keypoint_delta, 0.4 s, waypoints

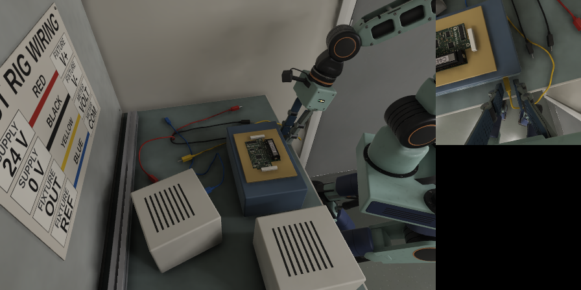R 185 541 575, -32 95 -5, -15 1 99, 26. Base. Camera 1447, -3 71 70, 100 4 0

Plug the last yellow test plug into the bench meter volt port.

R505488504 B500500500
